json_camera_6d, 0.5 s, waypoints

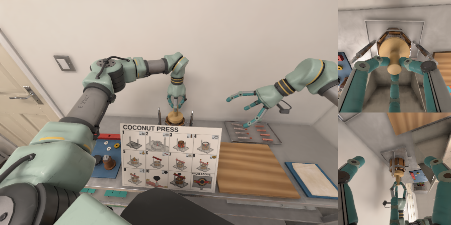R 321 -9 554, -50 48 72, -75 17 -64, 130, tips 0 -73 147, 63 36 147, -63 36 147. L 38 -30 687, 0 76 65, 92 -26 30, 22, tips 0 19 146, 16 -10 145, -17 -10 146. Base. Head 26 40. Camera 638, 0 -76 -65
{"right": {"position": [0.321, -0.009, 0.554], "rotation": [0.427, 0.863, -0.270, -0.752, 0.173, -0.636], "gripper": 0.130, "thumb": [0.000, -0.073, 0.147], "index": [0.063, 0.036, 0.147], "middle": [-0.063, 0.036, 0.147]}, "left": {"position": [0.038, -0.030, 0.687], "rotation": [-0.395, -0.597, 0.699, 0.919, -0.257, 0.299], "gripper": 0.022, "thumb": [0.000, 0.019, 0.146], "index": [0.016, -0.010, 0.145], "middle": [-0.017, -0.010, 0.146]}, "base": [0.000, 0.000, 0.000], "head": [0.451, 0.700]}

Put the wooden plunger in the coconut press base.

{"right": {"position": [0.321, -0.009, 0.555], "rotation": [0.433, 0.863, -0.262, -0.747, 0.180, -0.640], "gripper": 0.129, "thumb": [0.000, -0.073, 0.146], "index": [0.063, 0.036, 0.147], "middle": [-0.063, 0.037, 0.147]}, "left": {"position": [0.036, 0.001, 0.713], "rotation": [-0.395, -0.596, 0.699, 0.919, -0.257, 0.300], "gripper": 0.008, "thumb": [0.000, 0.008, 0.141], "index": [0.003, -0.002, 0.139], "middle": [-0.003, -0.001, 0.138]}, "base": [0.000, 0.000, -0.001], "head": [0.450, 0.700]}
